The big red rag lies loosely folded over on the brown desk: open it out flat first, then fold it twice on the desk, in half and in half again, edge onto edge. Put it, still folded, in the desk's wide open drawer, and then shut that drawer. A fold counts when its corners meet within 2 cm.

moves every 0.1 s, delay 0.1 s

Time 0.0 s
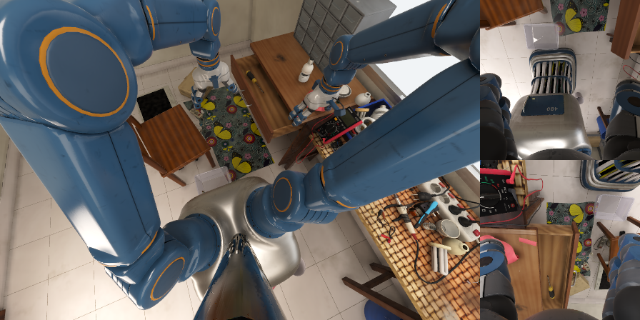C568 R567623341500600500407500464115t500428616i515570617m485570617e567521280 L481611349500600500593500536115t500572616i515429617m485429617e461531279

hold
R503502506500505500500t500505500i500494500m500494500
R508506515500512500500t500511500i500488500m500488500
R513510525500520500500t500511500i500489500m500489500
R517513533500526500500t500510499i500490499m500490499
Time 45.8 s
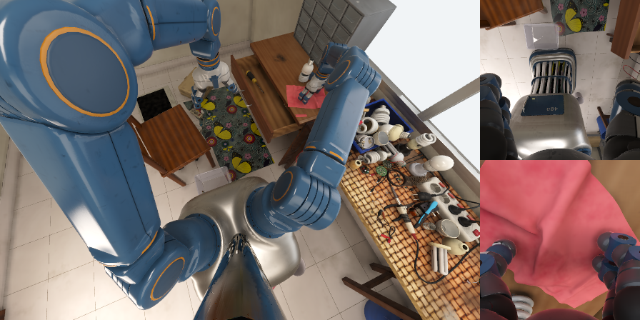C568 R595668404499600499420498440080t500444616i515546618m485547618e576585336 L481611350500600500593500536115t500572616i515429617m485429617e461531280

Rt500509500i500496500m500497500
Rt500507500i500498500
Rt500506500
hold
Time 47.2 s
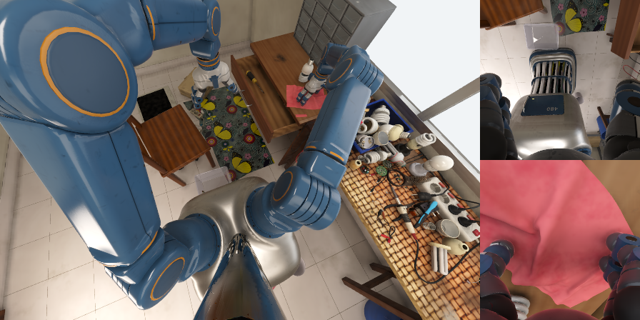C568 R593668403498600498419497441095t500439615i515557618m485557618e577584336 L481611350500600500593500536115t500572616i515429617m485429617e461531280

R498507497
Rt500505501i500498500m500498500
Rt500511502i500495501m500494501
Rt500515502i500491501m500490501
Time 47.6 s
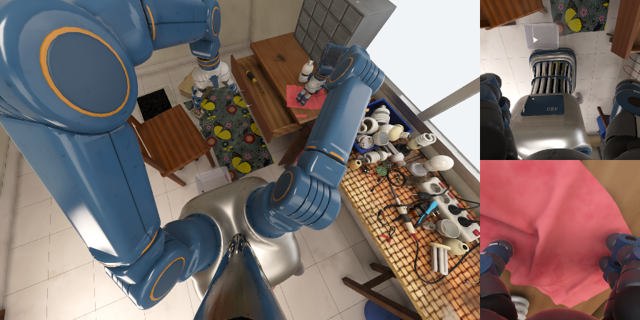C568 R593668403498600499419498441095t500439615i515556618m485556618e577583336 L481611350500600500593500536115t500572616i515429617m485429617e461531280

Rt500514501i500493500m500492500
Rt500510501i500496500m500496500
Rm500498499
Rt500506500i500499499
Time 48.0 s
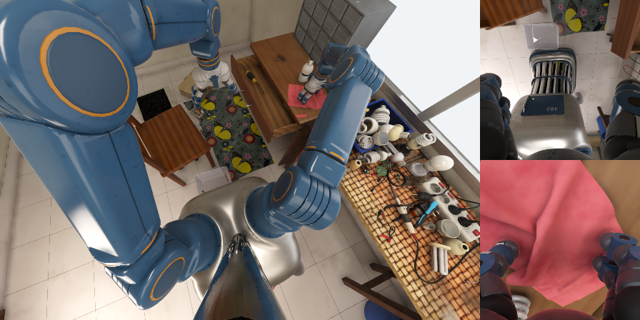C568 R593668403498600499419498441082t500445616i515550618m485548618e577583335 L481611350500600500593500536115t500572616i515429617m485429617e461531280

Rt500505500i500500499m500500499
R497507497498500502500m500501500
R497506497499500501500
hold
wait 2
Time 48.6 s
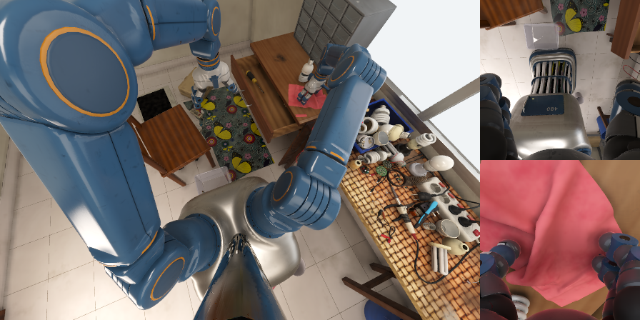C568 R593668403499600499419499441080t500446615i515549617m485548617e577582335 L481611350500600500593500536115t500572616i515429617m485429617e461531280

R498506497t500503501i500501501
R497506497t500496503i500507502m500508502
R496506496499500501500t500489502i500516501m500516501
R496506496t500485501i500518500m500518500
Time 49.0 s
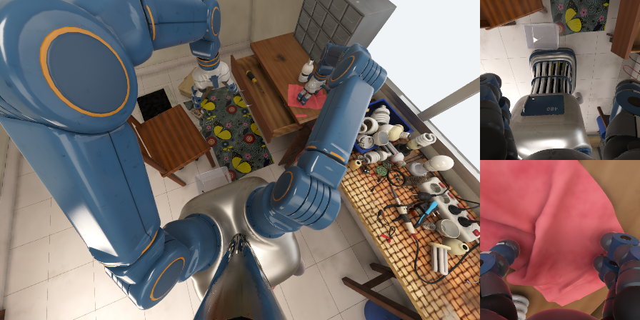C568 R592668403499600500419499441086t500444617i515553618m485553619e577582335 L481611350500600500593500536115t500572616i515429617m485429617e461531280

R498507497498500501500t500487499i500514499m500514499
R498506497t500489497i500508498m500510498
R498506497t500493497i500503499m500504499
R498505497i500501500m500502499
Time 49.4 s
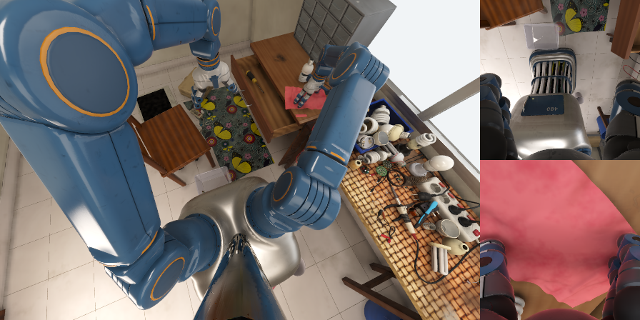C568 R591669402499600500419499441115t500428616i515569618m485569618e576580335 L481611350500600500593500536115t500572616i515429617m485429617e461531280

R497505497
R497505497
R497505496t500501501i500499500
R497506496t500503501
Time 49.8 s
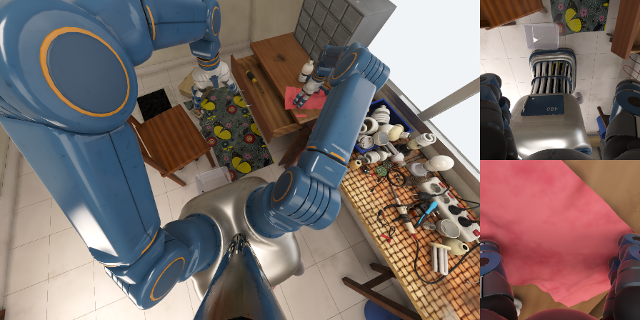C568 R590669401498600499419498441115t500424613i515570618m485569618e576580335 L481611350500600500593500536115t500572616i515429617m485429617e461531280

R497506496t500504502
R497506496t500505502
R496506497t500505503m500502499
R496507497t500506503
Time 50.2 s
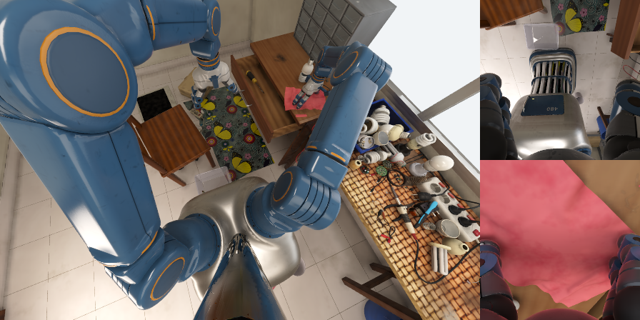C568 R590669400498600499419498441115t500425613i515569617m485569618e576579334 L481611350500600500593500536115t500572616i515429617m485429617e461531280

R496507497t500507504m499502499
R497507497
Rt500508504
Rt500508504
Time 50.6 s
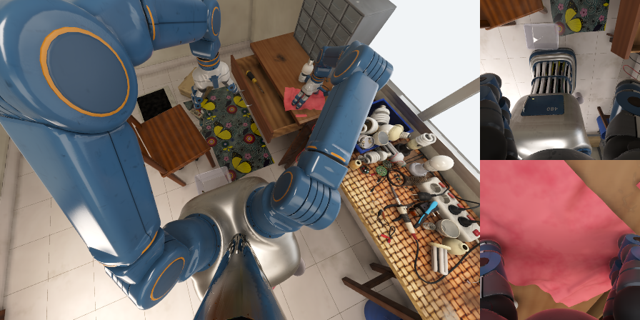C568 R589669400499600500419499441115t500426614i515570617m485570617e576578334 L481611350500600500593500536115t500572616i515429617m485429617e461531280

Rt500508504
R498507498498498502500t500509504
R499506499498493502500i501499500
R500506501498488502500
R501507502498486502500t500508503m500499501
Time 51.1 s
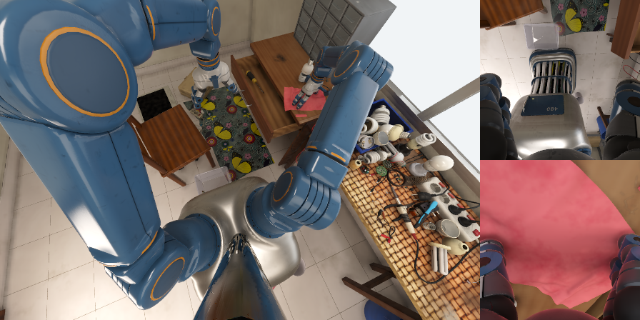C568 R590669400499600500422499438115t500429616i515570617m484571617e576578334 L481611350500600500593500536115t500572616i515429617m485429617e461531280

R501507502498486502500
R501507502498486503500t500505502i500501500
R501506502498486503500
R501506502497486503500t500503501
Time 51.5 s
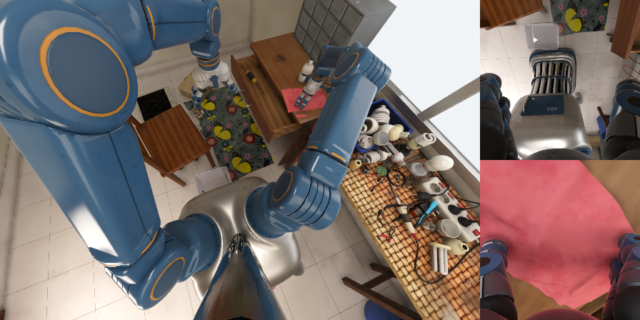C568 R591668402500600500436500423115t500432617i516569617m484570617e577580335 L481611350500600500593500536115t500572616i515429617m485429617e461531280

R501506501497488502500t500502501
R499507500498493502500t500501501
Rt500500501
Rm501500500
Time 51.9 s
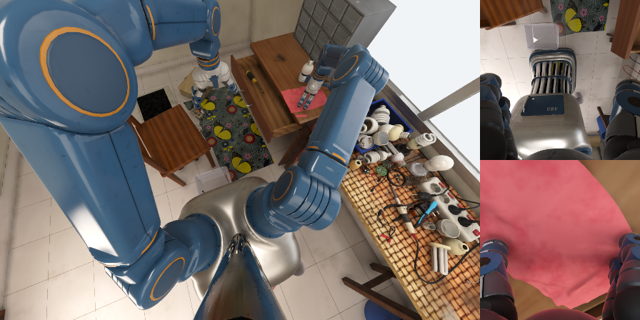C568 R592668403500600500448500414115t500432617i516570617m484570618e578582335 L481611350500600500593500536115t500572616i515429617m485429617e461531280

Rt500501500
R499502498t500502499i499495500m500496499
R499491498t500508499i499490500m500490500
R500478498497502501500t500511500i500488500m500489500
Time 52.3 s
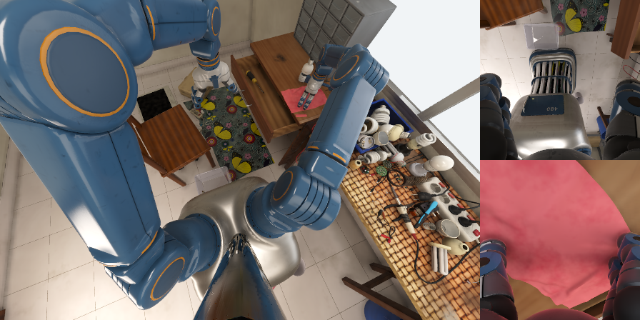C569 R591668402499600500449499414113t500431616i515567618m485567618e577581334 L481611350500600500593500536115t500572616i515429617m485429617e461531279

R500468498498507501500t500510499i500489499m500489499
R500467495499515500500t500510499i500489499m500490499
R500473493499524499500t500503500i500499500m500499500
R499478492499531499500t500513501i500490501m500490501
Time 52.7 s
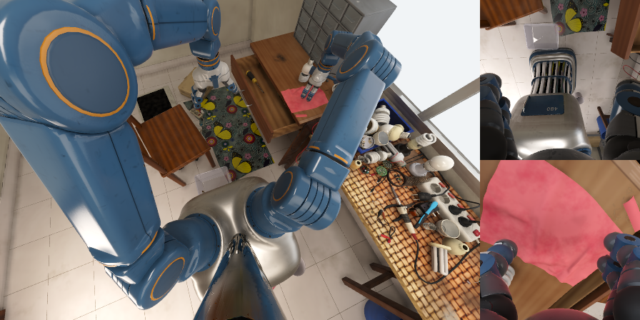C569 R591655401498600498435497424087t500444616i515553617m485554617e577574332 L481611350500600500593500536115t500572616i515429617m485429617e461531279

R499479491499533499500t500503500i500496500m500496500
R499479491499533499500t500503500
R499480491499532499500t500507499i500494500m500494500
R500482492499529499500t500500499i500501500m500500499
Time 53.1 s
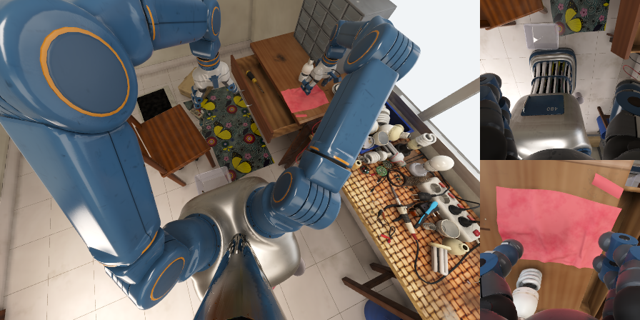C568 R591646397499600497407498465078t500449617i515549617m485550618e575564329 L481611350500600500593500536115t500572616i515429617m485429617e461531279

R500484493500525500500i500501500m500501500
R500489495500518500500m500502500
R500495497499509500500t500498500
hold
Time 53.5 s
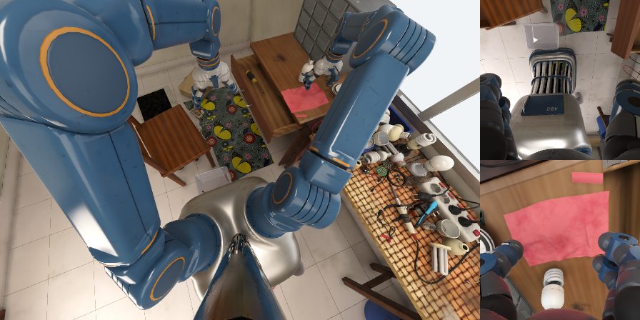C568 R591640395498600498400498497077t500450616i515549617m485549617e574558326 L481611350500600500593500536115t500572616i515429617m485429617e461531280

R500500500500500500500
hold
hold
R499501501500508500500
